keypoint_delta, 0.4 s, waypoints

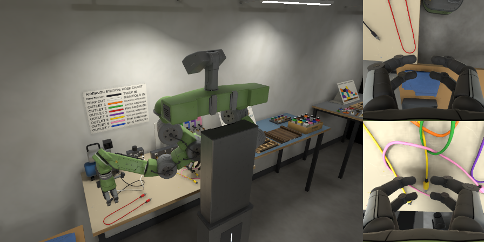R 74 939 1305, 0 100 0, 84 0 55, 25, tips 18 -21 131, 18 20 130, -18 21 130, -18 -21 131. L -382 790 856, 0 100 0, 54 0 -84, 26, tips 18 21 131, 18 -21 131, -18 -21 130, -18 21 131. Base. Camera 982, -1 39 92, 100 3 0

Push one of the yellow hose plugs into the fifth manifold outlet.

R512533497486500515496500516t500499500i500500500m500500500r500499501 L500500500503500496498500504t500501500i500499501m500500500r500500500 B500500500
